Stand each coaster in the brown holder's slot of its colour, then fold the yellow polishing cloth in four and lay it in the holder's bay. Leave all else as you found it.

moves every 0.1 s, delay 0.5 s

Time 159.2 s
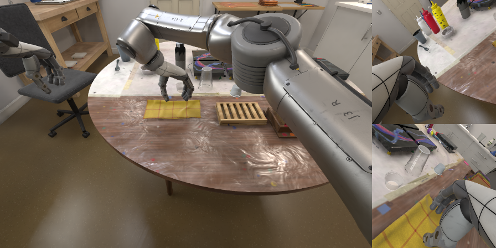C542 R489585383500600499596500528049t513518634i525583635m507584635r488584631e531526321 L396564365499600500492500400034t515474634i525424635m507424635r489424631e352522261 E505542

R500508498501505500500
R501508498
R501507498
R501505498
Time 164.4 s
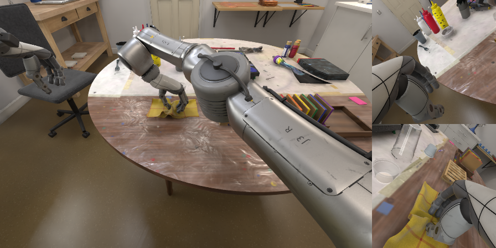C542 R486598383500600500600500501013t517541630i524568633m506572634r489572631e516539318 L396564365500600500492500400034t515474634i525424635m507424635r489424631e352522261 E505542

Rt498493503i500501501r500497500
R501503498t498494502i500502501
Rt498495501i501503501m500501501
Rt498493502i501505502m500502502r500503500
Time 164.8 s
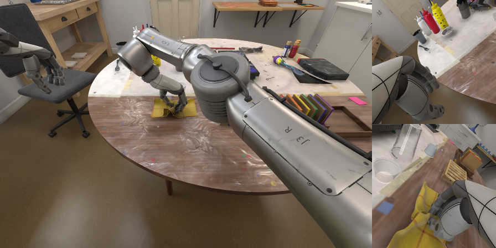C542 R486598383500600500600500501002t519548629i524564633m507568633r489568631e516539318 L396564365500600500492500400034t515474634i525424635m507424635r489424631e352522261 E505542

R501502498t498491502i501507502m500504502r500506500
Rt498491502r500507500
Ri500505502m500502502r500502500
Rt499495502
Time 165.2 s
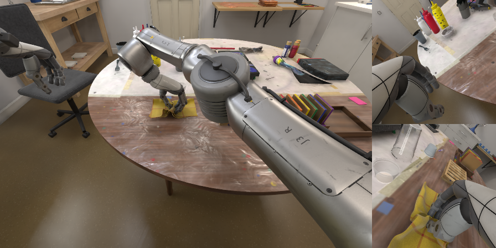C542 R486598383500600500600500501008t517541632i524564633m506567633r489565631e516539318 L396564365500600500492500400034t515474634i525424635m507424635r489424631e352522262 E505542

Rt500499501i500500501m500499501r500497500
R501503498t501509498i500496499m500498499r500494500
Rt502521494i499490497m500494498r500493500
R501502498t502522492i499489496m500494498
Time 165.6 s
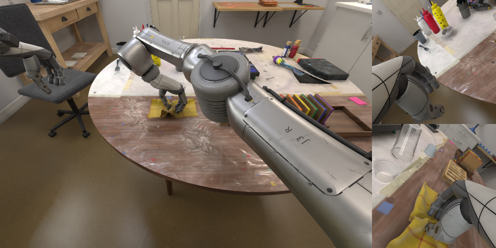C542 R486598383500600500600500501017t516535633i525567634m506569634r489571631e516539318 L396564365500600500492500400034t515474634i525424635m507424635r489424631e352522262 E505542

Rt502523490i499488495m500493498
R501502498t501518492i499489496r500498500
Rt502522490i498487495m499493498
Rt502523489i498486495m499492498r500498500
Rt502524488i498484494m500492497r500498500
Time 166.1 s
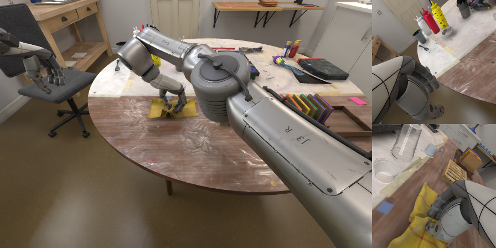C542 R486598383500600500600500501006t517542632i524562634m506565634r489565631e516539318 L396564365500600500492500400034t515474634i525424635m507424635r489424631e352522262 E505542

Rt502525488m500492497r500498500
Rt503526488i498483494m500492497r500498500
Rt503526487i497483493
Rt503526487m499491497r500499500
Rt503527486i497482492m499490496r500498500
Rt503527486
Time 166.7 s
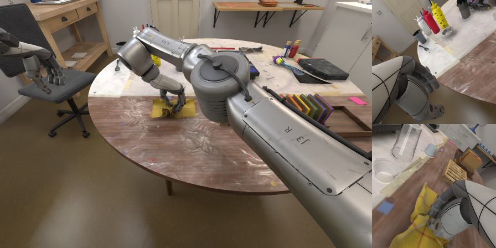C542 R486598383500600500600500501000t518545631i524561634m507562634r489560631e516539318 L396564365500600500492500400034t515474634i525424635m507424635r489424631e352522262 E505542

Rt503527486
Rt503527486
Rt503527486
Rt503527486
Rt503527486
Rt503527486
R501499498t503527486
Rt503527486
R501499498t503527486
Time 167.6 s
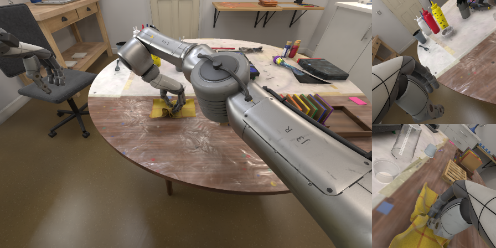C542 R486597383500600500600500501000t518545632i524561635m506561634r489557631e516539318 L396564365500600500492500400034t515474634i525424635m507424635r489424631e352522262 E505542

R502495498t503527486
R502492497t503527486
R501489497t503527486
R501487497t503527486
R501486498t503527486
R502485498t503527486
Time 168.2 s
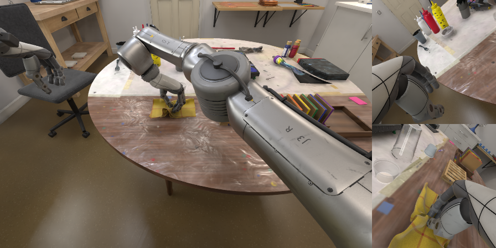C542 R486597383500600500600500501000t518545632i524561635m506561634r489557631e516539318 L396564365500600500492500400034t515474634i525424635m507424635r489424631e352522261 E505542

R502484497t503527486
R502483496t503527486
R503482495t503527486
R504482494t503527486
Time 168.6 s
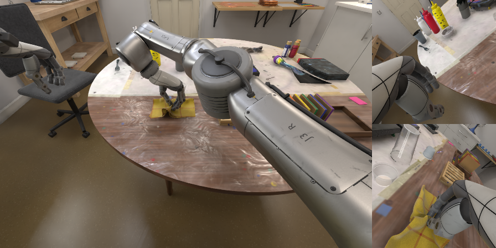C542 R486593383500600500600500501000t518546632i524561635m506561634r489557631e517536317 L396564365500600500492500400034t515474634i525424635m507424635r489424631e352522261 E505542

R504484494t503527486
R504484494t503527486
R505484493t503527486
R507484493t503527486e504485499
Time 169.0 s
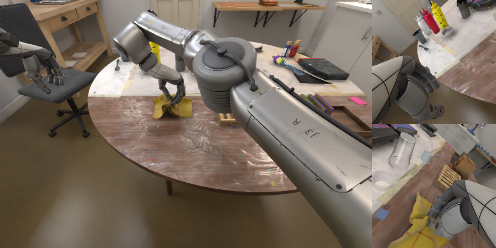C542 R486587382500600500600500501000t518546632i524561635m506561634r489557631e517533317 L396564365500600500492500400034t515474634i525424635m507424635r489424631e352522261 E505542

R508485492t503527486e505483498
R509484491t503527486e508484500
R510485491t503527486e511487501
R511487492t503527486e511489501
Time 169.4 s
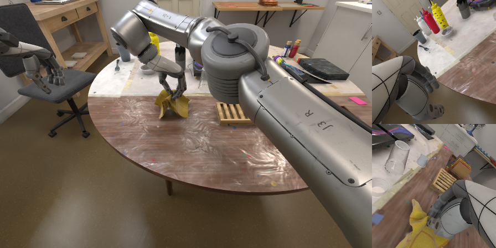C542 R487580381500600500600500501000t518546632i524561635m506561634r489557631e520528318 L396564365500600500492500400034t515474634i525424635m507424635r489424631e352522261 E505542

R511488492t503527486e510490501
R511489493t503527486e509489500
R513489493t503527486e509487499
R514489494t503527486e509486498
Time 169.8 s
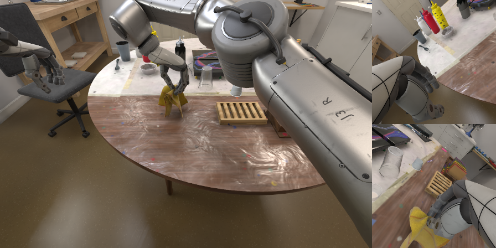C542 R489573378500600500600500501000t518546632i524561635m506561634r489557631e526519318 L396563365500600500492500400034t515474634i525424635m507424635r489424631e352522261 E505542

R514490495t503527486e509488498
R513491496t503527486e507490499
R512492497t503527486e506492499
R510494497t503527486e504494498
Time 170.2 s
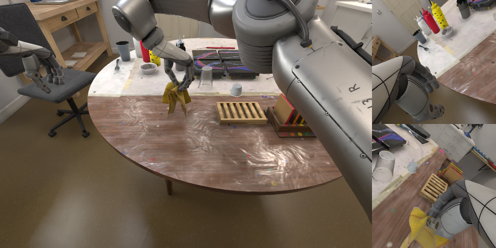C542 R493569375500600500600500501000t518546632i524561635m506561634r489557631e532513318 L396564365500600500492500400034t515474634i525424635m507424635r489424631e352522261 E505542

R509495498t503527486e502495498
R507496498t503527486e500495498
R505497497t503527486e499496499
Rt503527486e498498499
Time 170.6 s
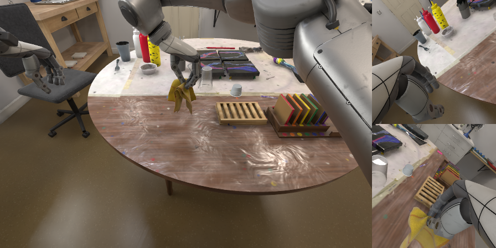C543 R498568374500600500600500501000t518546632i524561635m506561634r489557631e537510317 L396567366500600500491500400034t515474634i525424635m507424635r489424631e351525262 E505542

R502499498t503527486
Rt503527486
Rt503527486
Rt503527486
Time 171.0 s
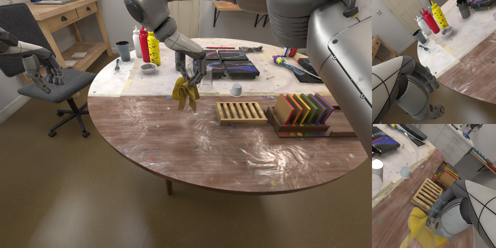C543 R502567374500600500600500501000t518546632i524561635m506561634r489557631e539506316 L396567366500600500491500400034t515474634i525424635m507424635r489424631e351525262 E505542

Rt503527486
Rt503527486
R501499500t503527486
Rt503527486
